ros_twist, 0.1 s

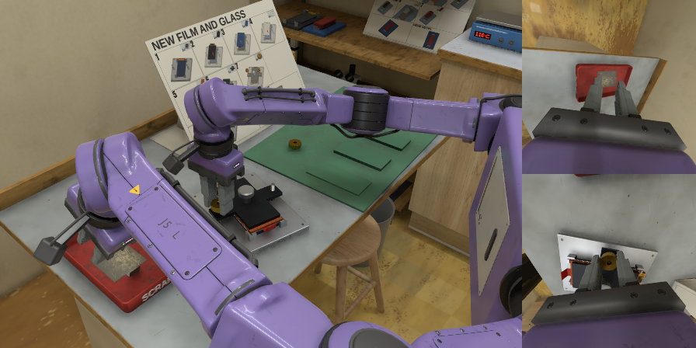R 588 -12 61, 0 0 -100, 95 -32 0, 29. L 671 237 159, 46 -20 -86, 79 -34 50, 26. Base. Camera 287 637 654, 25 -76 -59, -95 -31 0

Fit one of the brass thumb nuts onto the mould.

right_twist: {linear: {x: 0.000, y: 0.000, z: 0.000}, angular: {x: -0.01, y: 0.01, z: -1.99}}
right_gripper: {position: 0.017}
left_twist: {linear: {x: 0.000, y: 0.000, z: 0.000}, angular: {x: 0.00, y: 0.00, z: 0.00}}
left_gripper: {position: 0.026}
cmd_vel: {linear: {x: 0.000, y: 0.000}, angular: {z: 0.00}}
